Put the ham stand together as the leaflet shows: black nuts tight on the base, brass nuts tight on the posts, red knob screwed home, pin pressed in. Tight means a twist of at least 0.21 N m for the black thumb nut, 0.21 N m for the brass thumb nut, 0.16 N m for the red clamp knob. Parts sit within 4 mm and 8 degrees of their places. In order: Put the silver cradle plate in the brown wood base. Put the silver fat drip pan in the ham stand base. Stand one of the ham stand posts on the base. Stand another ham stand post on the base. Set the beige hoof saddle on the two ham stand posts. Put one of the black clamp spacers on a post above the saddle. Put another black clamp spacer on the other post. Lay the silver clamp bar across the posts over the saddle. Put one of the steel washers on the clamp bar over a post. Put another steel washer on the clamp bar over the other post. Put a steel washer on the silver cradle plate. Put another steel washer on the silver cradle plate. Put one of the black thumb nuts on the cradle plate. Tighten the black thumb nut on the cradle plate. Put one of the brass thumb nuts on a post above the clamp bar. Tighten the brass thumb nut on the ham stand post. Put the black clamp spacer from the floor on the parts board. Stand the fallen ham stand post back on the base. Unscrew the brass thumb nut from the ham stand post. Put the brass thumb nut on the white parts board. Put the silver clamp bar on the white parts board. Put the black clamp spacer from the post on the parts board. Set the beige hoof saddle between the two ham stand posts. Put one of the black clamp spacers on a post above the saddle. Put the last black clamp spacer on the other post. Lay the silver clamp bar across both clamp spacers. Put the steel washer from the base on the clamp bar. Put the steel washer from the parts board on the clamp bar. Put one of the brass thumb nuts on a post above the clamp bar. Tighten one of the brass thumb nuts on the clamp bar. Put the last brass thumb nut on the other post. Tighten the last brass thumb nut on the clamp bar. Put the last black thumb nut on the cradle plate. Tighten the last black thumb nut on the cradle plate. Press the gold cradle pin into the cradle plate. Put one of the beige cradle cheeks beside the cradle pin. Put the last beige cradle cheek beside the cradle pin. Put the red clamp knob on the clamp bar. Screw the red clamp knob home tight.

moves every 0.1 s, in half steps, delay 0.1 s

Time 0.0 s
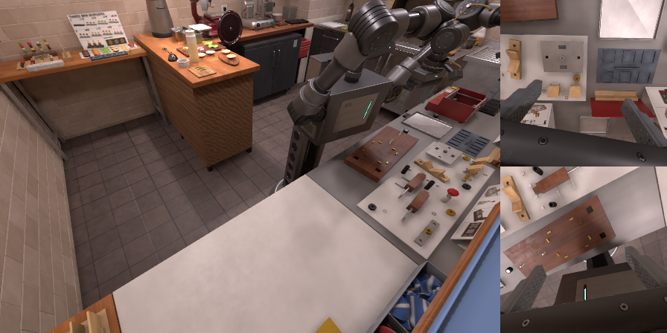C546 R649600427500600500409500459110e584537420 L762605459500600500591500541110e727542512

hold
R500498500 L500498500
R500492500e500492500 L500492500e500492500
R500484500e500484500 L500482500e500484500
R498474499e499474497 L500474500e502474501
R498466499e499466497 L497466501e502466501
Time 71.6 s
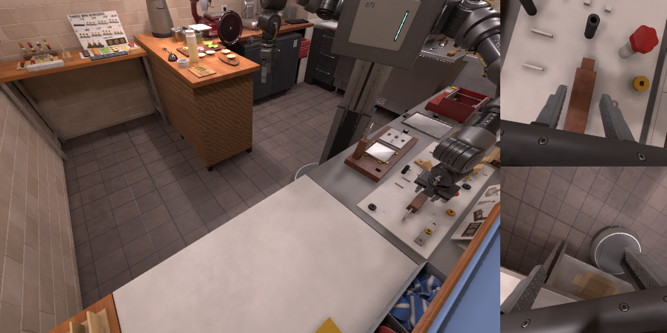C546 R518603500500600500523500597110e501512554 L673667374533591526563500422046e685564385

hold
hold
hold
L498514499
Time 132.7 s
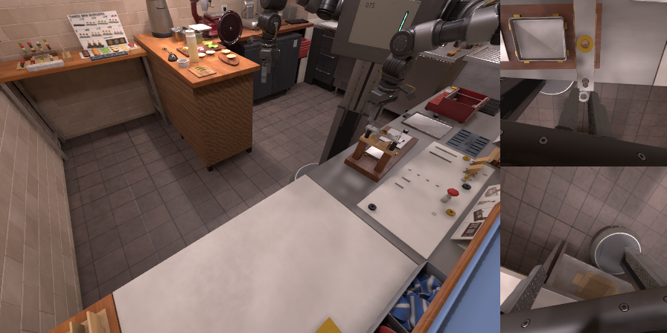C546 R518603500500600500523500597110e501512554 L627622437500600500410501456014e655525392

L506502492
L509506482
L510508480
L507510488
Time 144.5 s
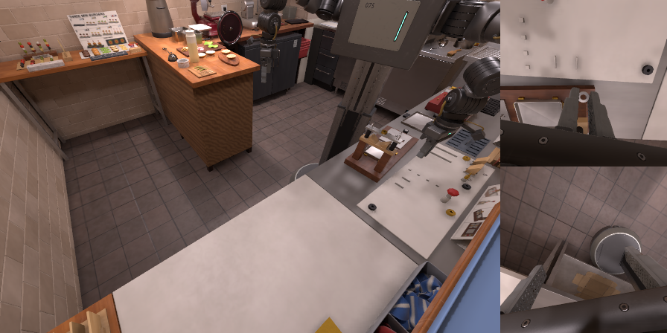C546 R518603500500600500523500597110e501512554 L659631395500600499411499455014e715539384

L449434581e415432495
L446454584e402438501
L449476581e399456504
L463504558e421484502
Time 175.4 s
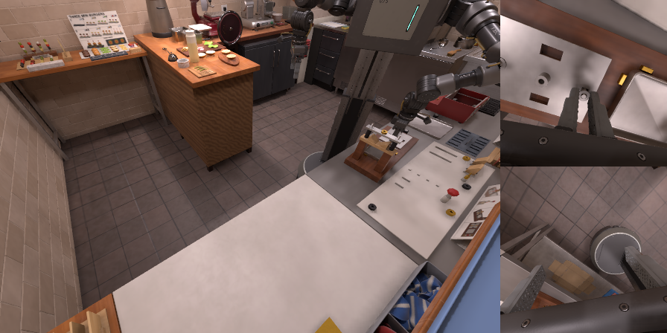C546 R554603512500600500502500600110e525512562 L683669463500600500433500426014e729568437

L500512500
L500512500
L500508500
L500506500
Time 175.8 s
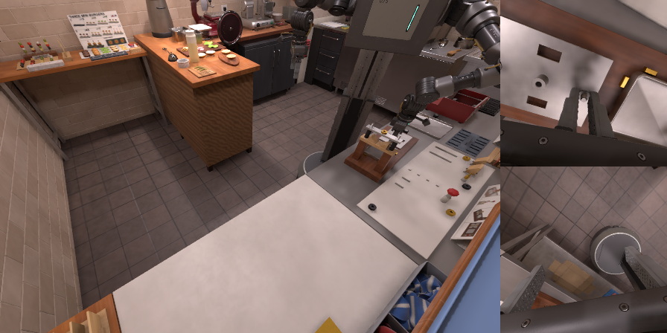C546 R554603512500600500502500600110e525512562 L683671463500600500433500426014e729570437

L500506500502500501500
hold
L500500500500500500500
hold
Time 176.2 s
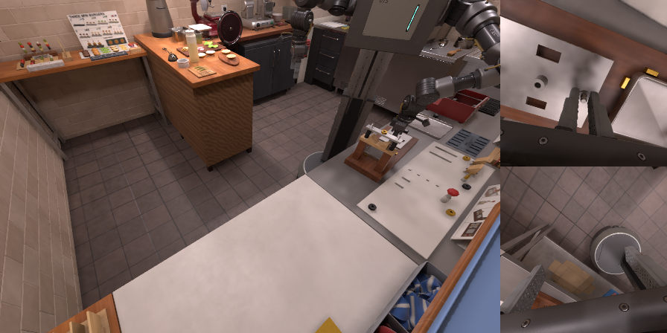C546 R554603513500600500502500600110e525512562 L683671463499600500433500426014e730570438

hold
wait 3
L500500500500500500514
hold
hold
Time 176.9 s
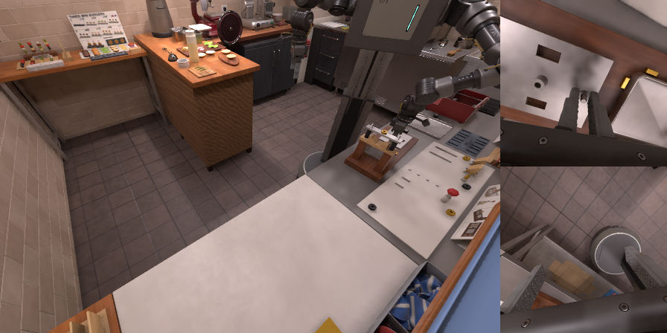C546 R554603512500600500502500600110e525512562 L683671463500600500433500426014e729570438

hold
hold
L502488501
L502470501500500500516
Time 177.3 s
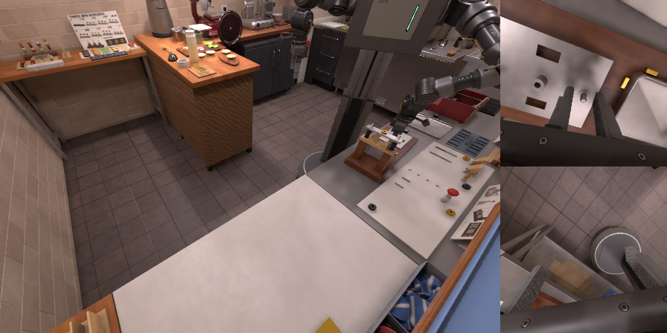C546 R553603512500600500502500600110e525512562 L683671463500600500433500426028e729570438

L511458485500494500500
L527460461500488500500
L547476437500480500500
L565494416500474500500
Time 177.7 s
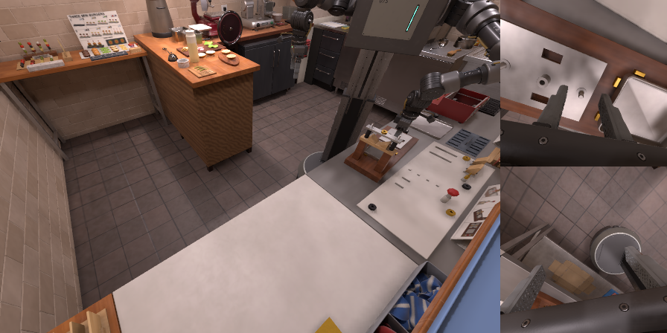C546 R553603513500600500502500600110e525512562 L685665461500600500435500424044e733565436

L572506409502470501500
L572510404500470500500e577480508
L569510405500470500500
L569510405498470499500
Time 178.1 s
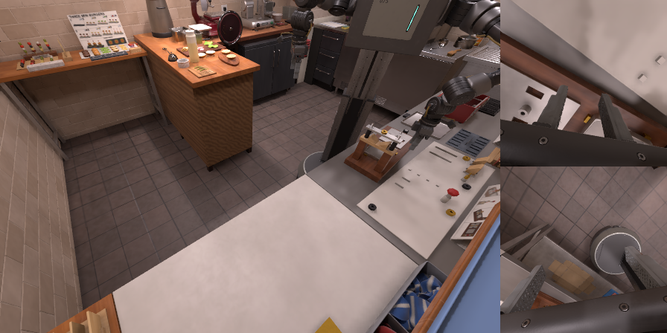C546 R554603512500600500502500600110e525512562 L698665444499600501451500413044e749562437

L569508407500470500500
L570508408500470500500
L571510406500470500500
L571510406498470499500
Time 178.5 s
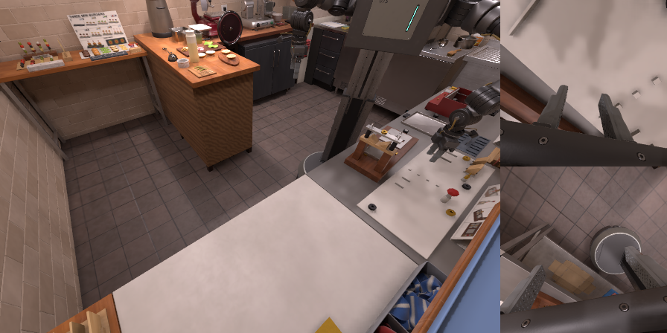C546 R553603513500600500502500600110e525512562 L712666425500600501470500405044e759560439

L572510404498468499500e507500503
L569510405498468499500e496502500
L565510410498470499500
L563510416498474499500
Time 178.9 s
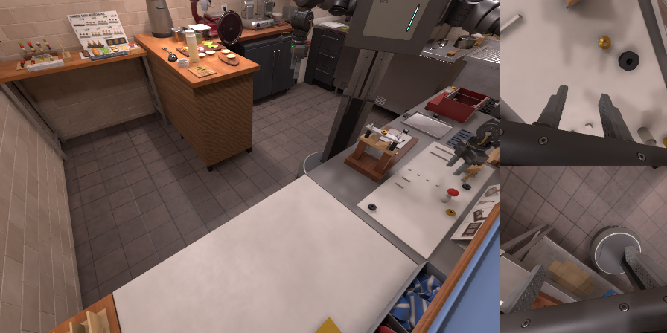C546 R554603512500600500502500600110e525512562 L726668407500600500490500400044e761560440

L547516437500480500500
L529522462498488499500
L511520485
L504510495498498499500
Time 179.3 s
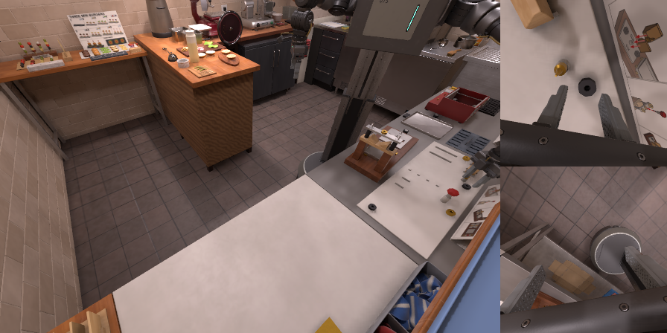C546 R554603512500600500502500600110e525512562 L736672394500600500504500400044e755564439

hold
hold
hold
L498514499
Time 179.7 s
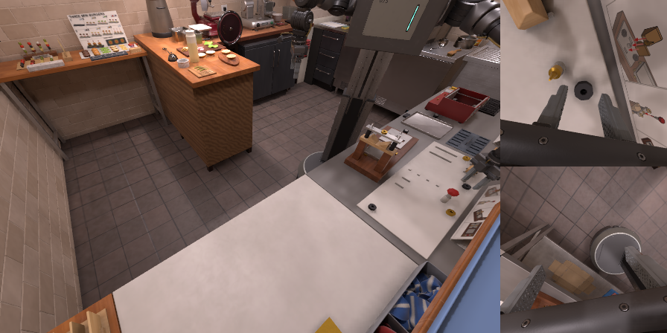C546 R553603512500600500502500600110e525512562 L736673394500600500505500400044e755566440

L496526498
L496534500
L498528499
L499518502
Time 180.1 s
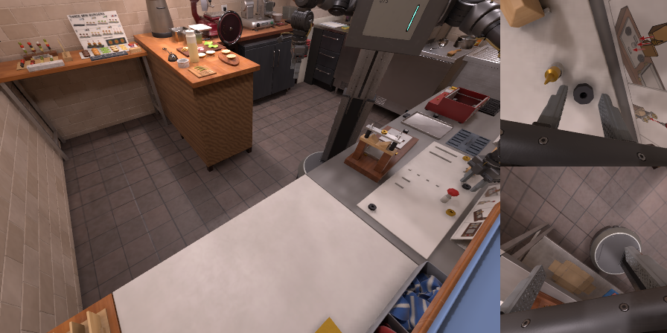C546 R554603512500600500502500600110e525512562 L736677393500600500505500400044e752569440

L500508500
hold
L502500501500500500460
L500498500500500500460
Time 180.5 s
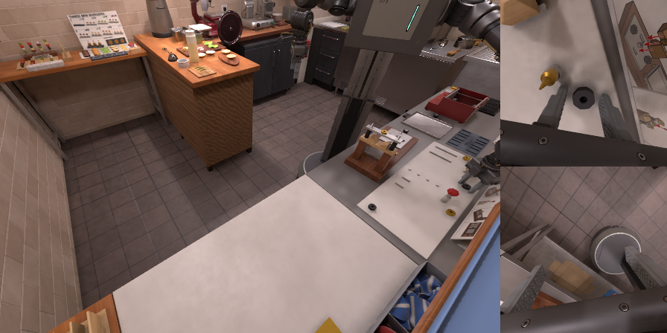C546 R554603512500600500502500600110e525512562 L736679393500600500505500400044e750571440

L500498500500500500460
L500500500500500500466
hold
hold
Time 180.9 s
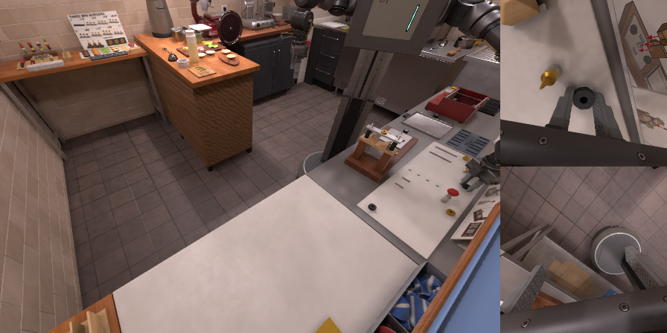C546 R554603512500600500502500600110e525512562 L736679393500600500505500400026e751571440

L500500500
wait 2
L500482500
L498464506
L489454532500496500500
L474458567500494500500
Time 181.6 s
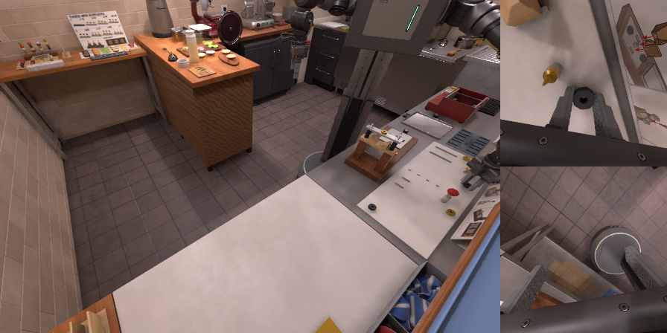C546 R553603512500600500502500600110e525512562 L736676393500600500505500400026e753568440

L465468596500490500500e566466512
L459478611502488501500e553474513
L456484616502486501500e541492515
L455486614502488501500e528498511
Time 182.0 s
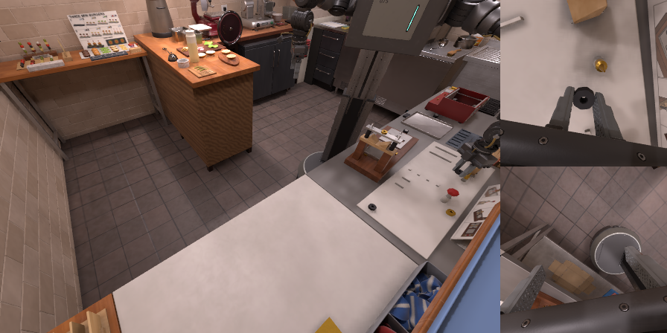C546 R554603513500600500502500600110e525512562 L729670409500600499511499401026e765562442

L455488615502488501500
L456488616502488501500
L456488618502486501500
L456486616502486501500
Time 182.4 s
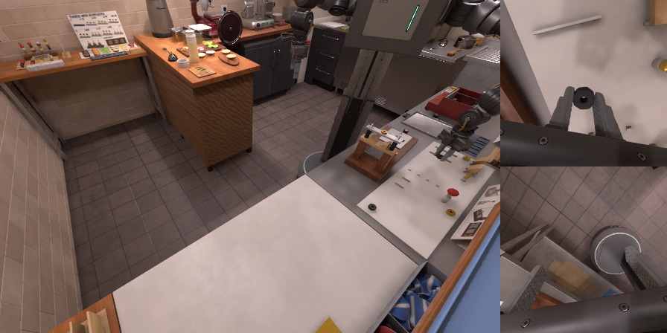C546 R554603512500600500502500600110e525512562 L721667431500600499520499402026e769562444

L455486614502488501500
L455486614500488500500
L455488615500488500500e440524484
L456488612500488500500
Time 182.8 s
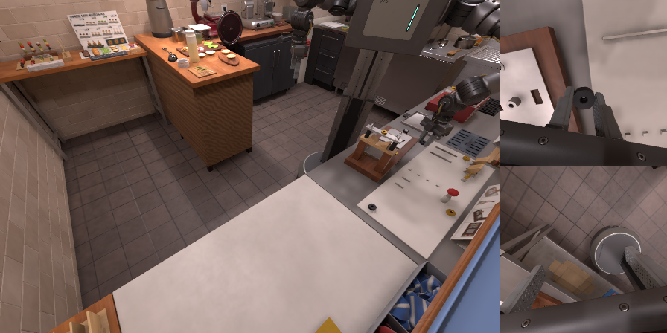C546 R554603512500600500502500600110e525512562 L712664454499600499528499404026e765566443

L458490608503488499500
L461492601503488499500e398526484
L473504571500490500500e412514488
L485514541e444510494
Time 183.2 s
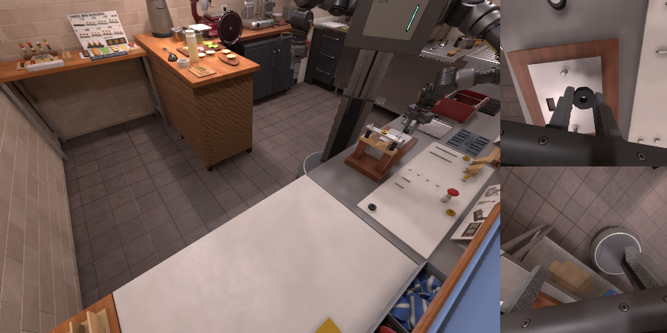C546 R554603512500600500502500600110e525512562 L704662475500600500536500407026e749571440

L495514517
hold
hold
hold
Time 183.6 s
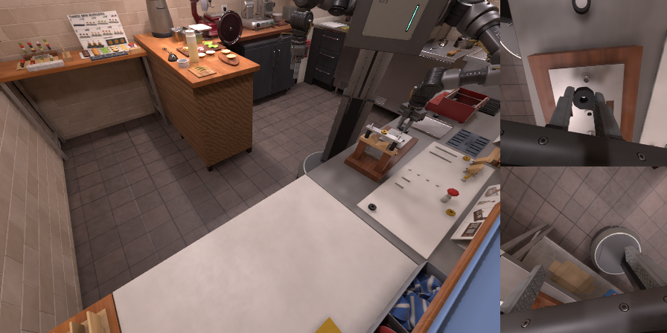C546 R553603512500600500501500600110e525512562 L702664480500600499538499408026e741573439

hold
L510504506501500498500
L520506510
L524508510503500499500
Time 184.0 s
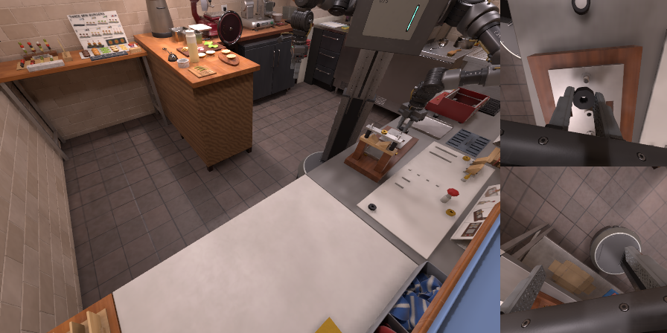C546 R553603512500600500502500600110e525512562 L702665481500600499538499408026e742573439

L518508508
L511506505
hold
L498500499
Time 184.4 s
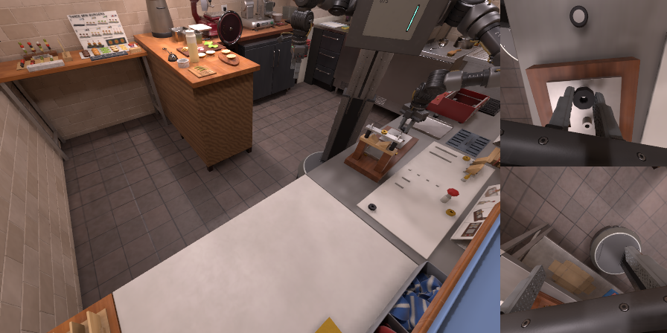C546 R554603512500600500502500600110e525512562 L706666482500600500538500408026e745575440

hold
hold
hold
L500504500
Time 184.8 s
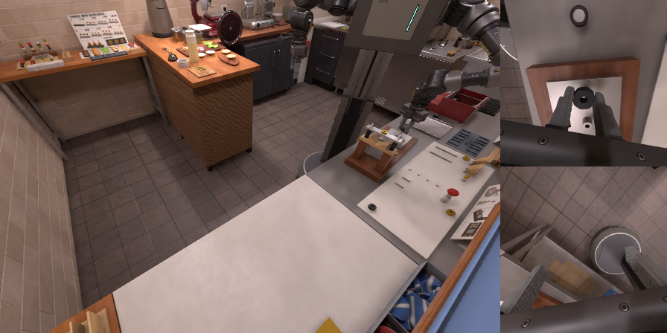C546 R553603512500600500502500600110e525512562 L706666482500600500538500408026e745575440

L498506499
L498508499498500499500
L500506500
L502508501
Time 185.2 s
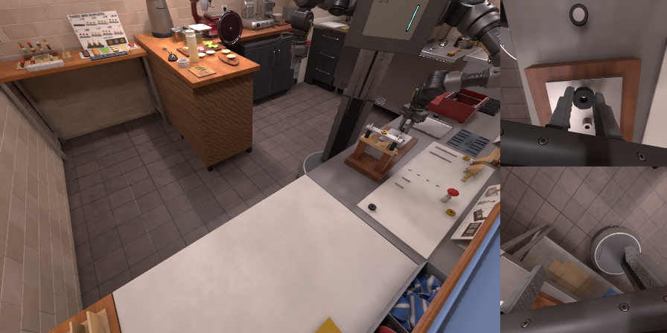C546 R554603512500600500502500600110e525512562 L705667482500600500538500408026e745575441

L500510500
L501510498
L501508498
L500506500
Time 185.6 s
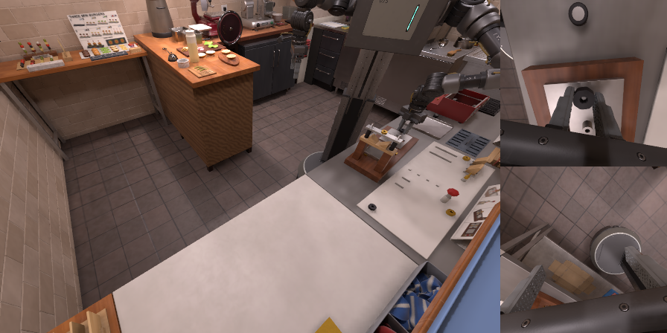C546 R554603512500600500502500600110e525512562 L705669482501600500538499408026e745577441

hold
L500500500
hold
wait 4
L502500501500546500500
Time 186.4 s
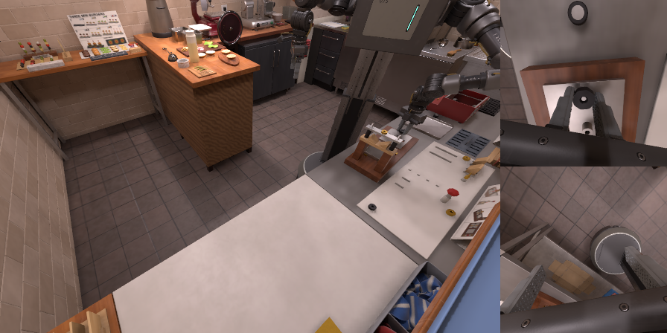C546 R554603512500600500502500600110e525512562 L705670482500600500538500408026e746577441

L502500501500594500500
L502500501500622500500
L502500501500624500500e491492496
L500500500498624499500
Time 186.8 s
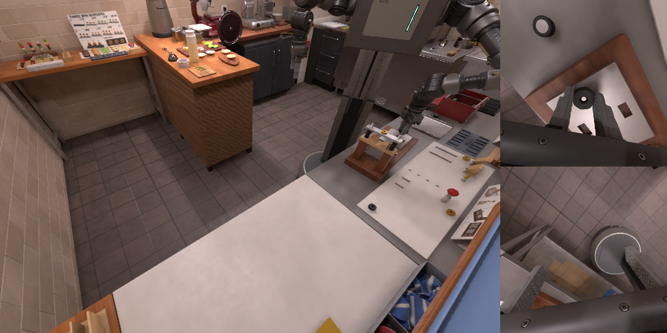C546 R553603512500600500502500600110e525512562 L705670482500600500480500402026e746577442

L500500500498626499500
L500500500498626499500
L500500500498624499500
L500500500498624499500
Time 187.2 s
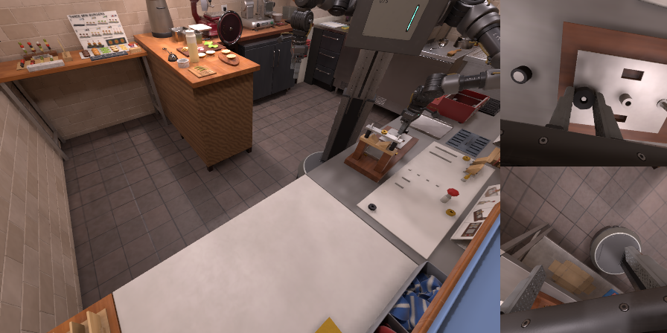C546 R554603512500600500502500600110e525512562 L706670482500600499413500450026e745576441

L500500500498624499500e500494496
L500500500498624499500
L500500500498624499500
L500500500500626500500e502494496
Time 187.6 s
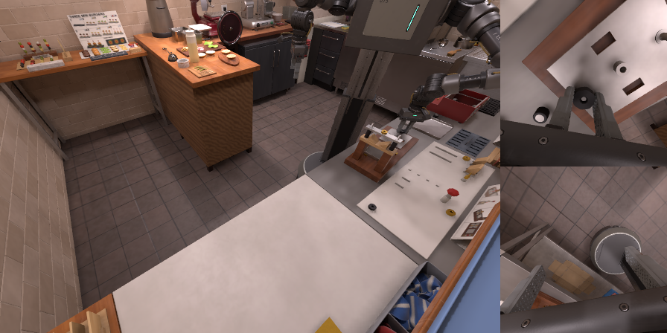C546 R554603512500600500502500600110e525512561 L706670482499600499405500530026e745576441

L500500500500626500500
L500500500498626499500
L498500499498626499500
L498500499498624499500e496492494
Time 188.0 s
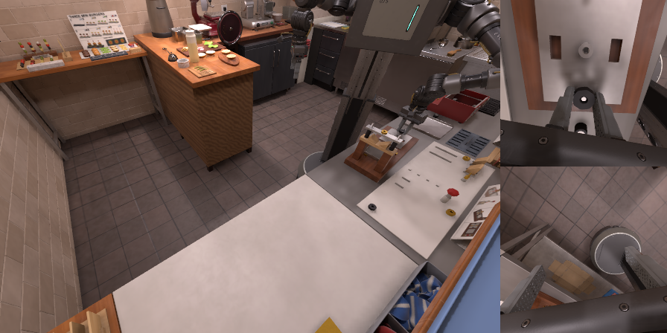C546 R554603512500600500502500600110e525512562 L706670482499600499459500591026e745575440

L498500499498626499500
L498500499498624499500
L498500499498626499500
L499500502498626499500e491496496
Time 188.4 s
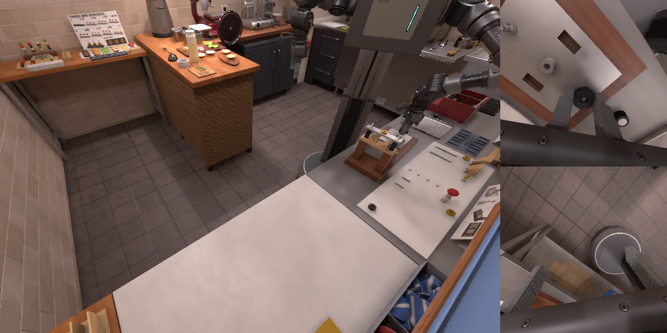C546 R554603512500600500502500600110e525512562 L706670482499600500541500591026e744574440

L499500502498626499500
L499500502500624500500
L499500502500618500500e493494497
L499500502500578500500
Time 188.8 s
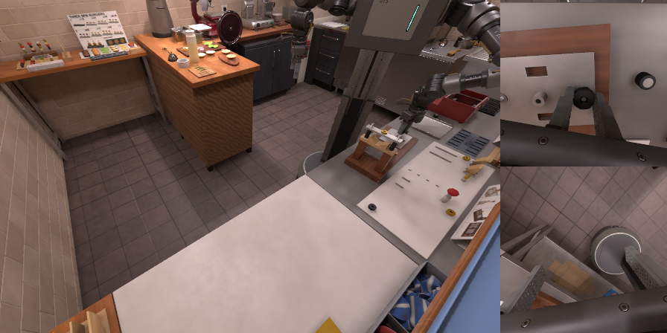C546 R553603512500600500502500600110e525512562 L706670482500600500595500530026e743573439

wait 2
L499500502500500500500
hold
L499500502500500500515
L499500502500500500510
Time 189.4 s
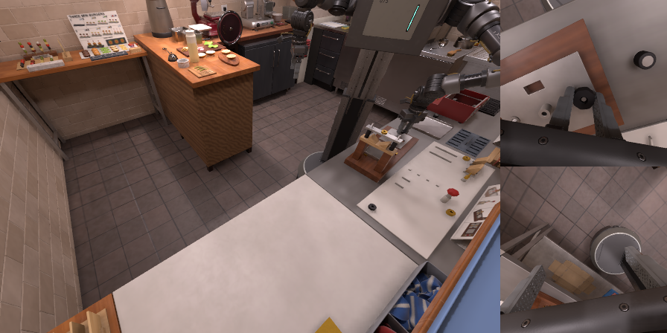C546 R554603512500600500502500600110e525512562 L706670482500600500600500506026e742572439

hold
hold
L502500501500498500500
hold
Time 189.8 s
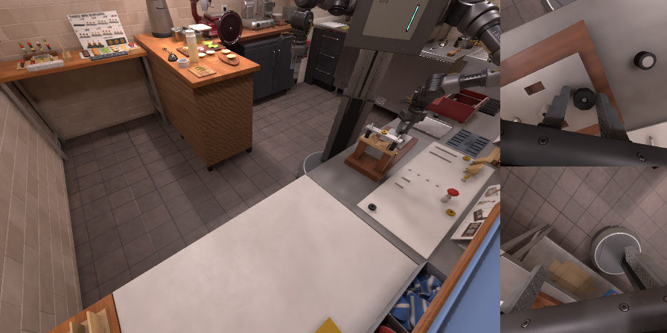C546 R553603512500600500502500600110e525512562 L705670482500600500600500505036e742572439

L503500499500474500500
L500500500500430500500
L500500500500392500500
L500500500500378500500e508504501
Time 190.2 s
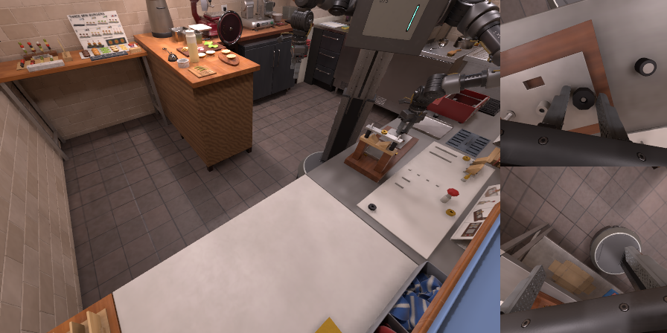C546 R554603512500600500502500600110e525512562 L706670482500600500597500525036e742573439

L500500500500376500500
L500500500500376500500
L500500500500376500500e504504502
L500500500500374500500
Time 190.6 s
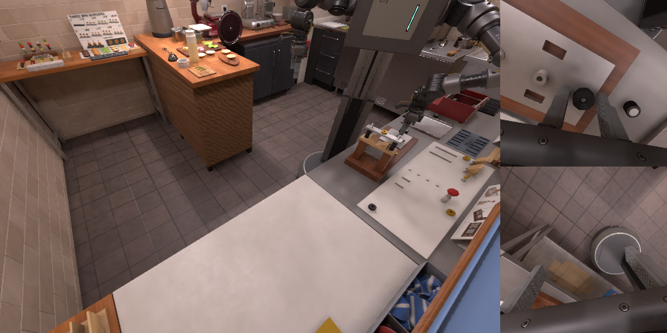C546 R554603512500600500502500600110e525512562 L706670482500600500548500588036e744574440

L499500502500374500500
L499500502500376500500e502504501
L500498500500376500500
L500498500500376500500
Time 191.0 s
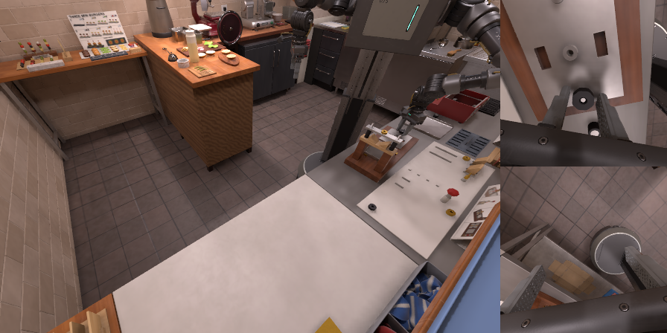C546 R554603512500600500502500600110e525512562 L706670482499600500476500597036e745575440

L500500500500374500500
L500500500500374500500e499504502
L500500500500374500500
L500500500500376500500
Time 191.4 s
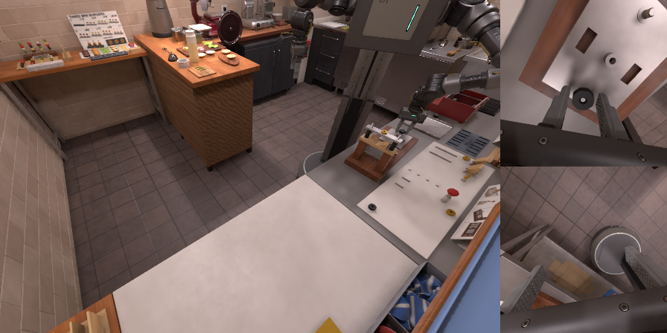C546 R554603512500600500502500600110e525512562 L706670482499600500407500538036e745576441

L500500500500376500500e499504502
L500500500500376500500
L500500500500376500500
L502500501502376501500e505502504
